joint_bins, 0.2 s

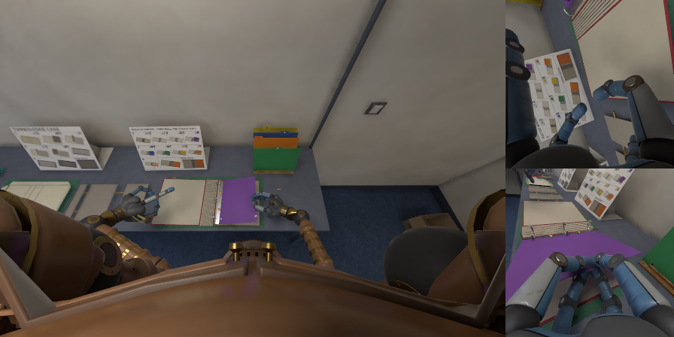R joints -24 -26 11 94 90 -46 24, 435 -7 67, 46 83 -31, 61 -55 -56, 3, tips 0 -14 177, 11 -2 176, 1 9 178, -7 -1 178. L joints 29 -12 32 112 52 -94 -32, 406 507 166, 65 -30 -70, -74 -44 -51, 24, tips 0 22 162, 143 0 160, 0 -22 163, -146 0 158. Torso joints 642. Base. Head 0 60. Camera 98 1 1011, 50 0 -87, 0 -100 0

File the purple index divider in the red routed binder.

128 128 128 128 128 128 128 0 130 120 134 138 118 138 129 143 144 111 132 150 128 128 128 128 128 128 128 31 128 128 128 128 128 128 128 128 128 128 128 128 128 128 128 128 128 128
